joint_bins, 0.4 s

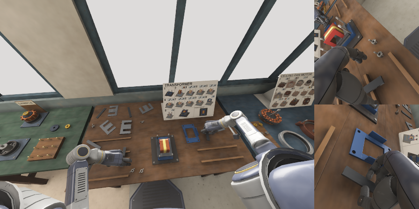R joints -104 -53 90 52 98 -76 -107, 408 -405 818, 1 0 -100, 21 98 0, 7, tips 18 31 107, 18 61 108, 6 45 63, -10 42 56, -22 42 51. L joints -20 -17 37 109 48 -101 -107, 269 193 860, 12 -1 -99, 9 100 0, 96, tips 15 12 123, 23 -106 124, 6 -106 125, -10 -40 66, -21 -39 60. Torso joints 680. Base. Camera 109 -9 1541, 65 -7 -76, -10 -99 0

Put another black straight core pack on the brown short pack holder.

129 127 128 131 128 127 130 0 128 128 128 128 128 128 128 128 128 128 128 128 128 128 128 128 128 128 128 128 128 128 254 128 128 128 128 128 128 128 128 128 128 128 128 128 128 128 128 128 128 128
